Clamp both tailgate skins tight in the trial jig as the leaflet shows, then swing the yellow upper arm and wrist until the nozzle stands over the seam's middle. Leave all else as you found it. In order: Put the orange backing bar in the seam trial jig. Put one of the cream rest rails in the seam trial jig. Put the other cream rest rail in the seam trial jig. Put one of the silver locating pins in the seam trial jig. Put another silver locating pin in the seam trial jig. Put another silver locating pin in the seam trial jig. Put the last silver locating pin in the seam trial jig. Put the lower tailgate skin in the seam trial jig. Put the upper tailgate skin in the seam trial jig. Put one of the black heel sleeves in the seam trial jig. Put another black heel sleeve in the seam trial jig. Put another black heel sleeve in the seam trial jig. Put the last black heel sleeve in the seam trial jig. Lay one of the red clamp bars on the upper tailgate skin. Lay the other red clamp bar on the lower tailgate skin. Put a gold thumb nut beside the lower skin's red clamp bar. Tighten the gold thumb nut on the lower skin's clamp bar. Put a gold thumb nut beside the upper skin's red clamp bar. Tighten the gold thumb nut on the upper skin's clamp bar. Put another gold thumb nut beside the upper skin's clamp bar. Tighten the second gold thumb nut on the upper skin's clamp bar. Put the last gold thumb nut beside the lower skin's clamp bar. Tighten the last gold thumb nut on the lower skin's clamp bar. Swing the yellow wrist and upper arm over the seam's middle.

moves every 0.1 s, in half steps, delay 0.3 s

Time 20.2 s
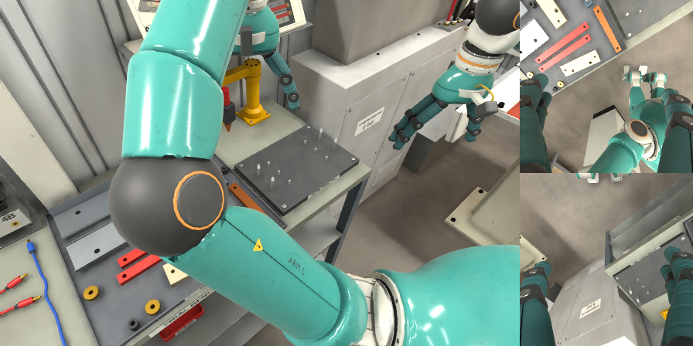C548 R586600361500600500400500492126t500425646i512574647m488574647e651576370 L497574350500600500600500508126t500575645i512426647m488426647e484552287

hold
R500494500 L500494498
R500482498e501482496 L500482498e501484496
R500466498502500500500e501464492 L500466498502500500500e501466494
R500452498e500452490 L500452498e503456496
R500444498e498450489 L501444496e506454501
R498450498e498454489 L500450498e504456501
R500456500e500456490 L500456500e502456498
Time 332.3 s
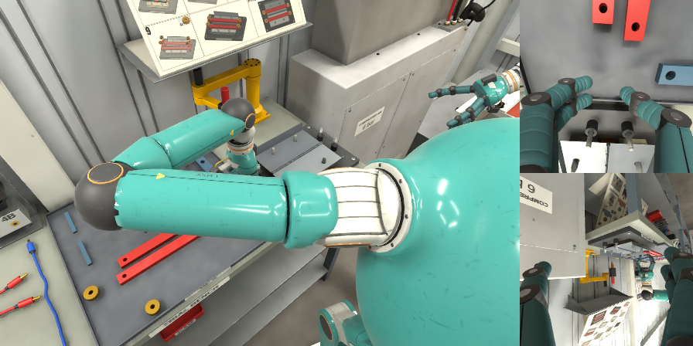C548 R633634430417556502498500400126t500425646i512574647m488574647e714633370 L488658374501600498438502578031t500525646i512476647m488476647e452583311

L439502477
L443502476502500502500
L450502475
L454502474
L456504472
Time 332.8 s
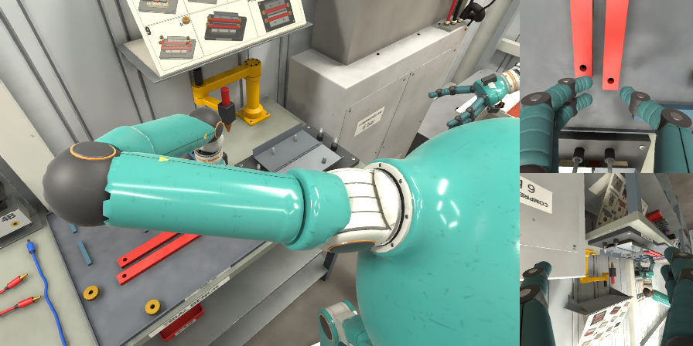C548 R633634430417556502498500400126t500425646i512574647m488574647e714633370 L472658367499600501437499578031t500525646i512476647m488476647e457565303

L456504470
L458504470e512478488
L458504470
L458504470
L460506471
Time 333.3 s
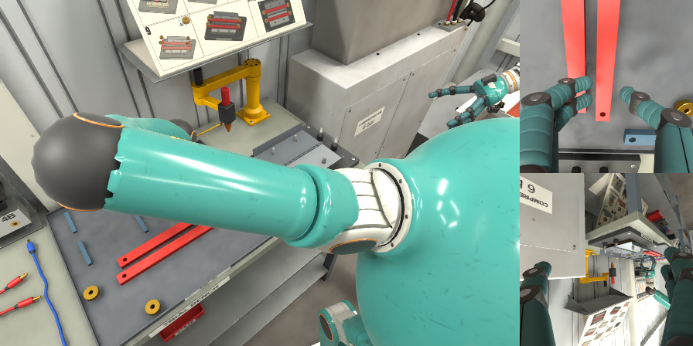C548 R633634430417556502498500400126t500425646i512574647m488574647e714633370 L460659359499600501437499578031t500525646i512476647m488476647e461555300

L466504476
L474506483
L482506489
L488506490
L493506493
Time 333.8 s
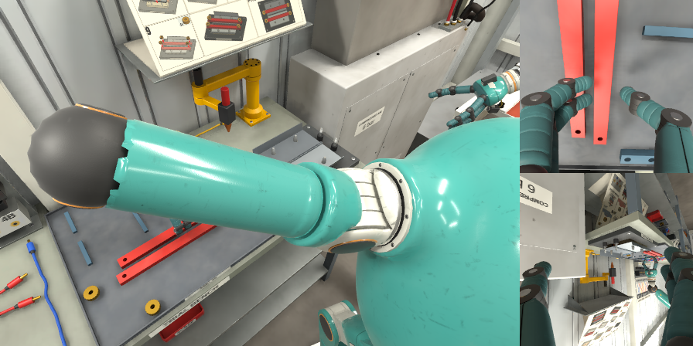C548 R633634430417556502498500400126t500425646i512574647m488574647e714633370 L450661353499600501437499578031t500525646i512476647m488476647e463552298

L498506498
L498504498
hold
L500500500
hold
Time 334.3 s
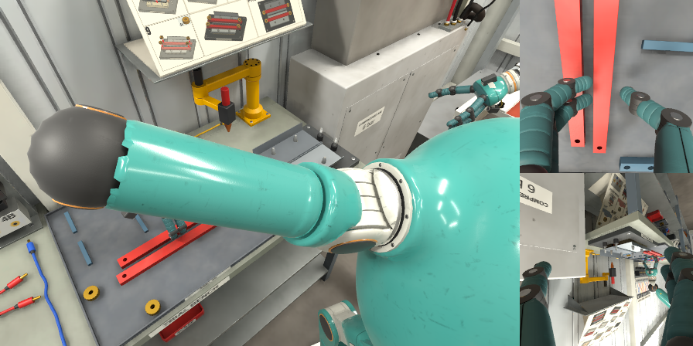C548 R633634430417556502498500400126t500425646i512574647m488574647e714633370 L448662351499600501437499578031t500525646i512476647m488476647e463552298

hold
L500504502498500498500
L500508502
L500508502498500498500
L500508502496500499500
L500508502496500499500
L502506502498500498500
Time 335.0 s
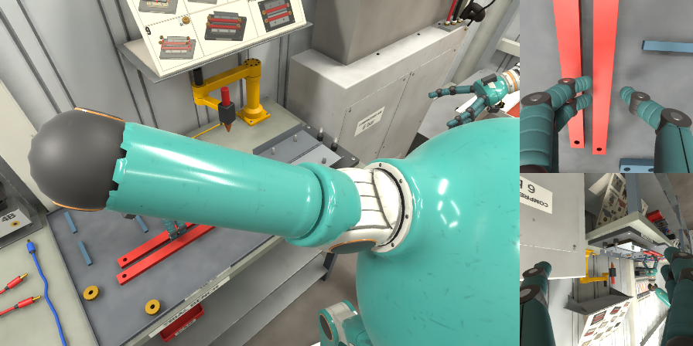C548 R633634430417556502498500400126t500425646i512574647m488574647e714633370 L448663351500600500437500578031t500525646i512476647m488476647e462554299

L500504502
L497504504
L497504504
L497504506
L495506505
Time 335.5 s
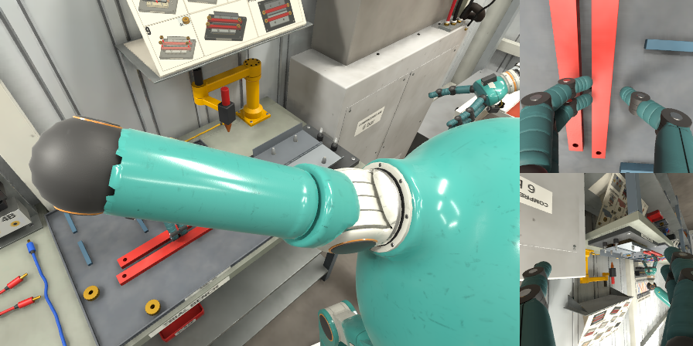C548 R633634430417556502498500400126t500425646i512574647m488574647e714633370 L448665352502600498437503578031t500525646i512476647m488476647e461556299

L495506505
L495506505m500503500
L495508507
L495508507i500503499
L495508505i500504499m500504499
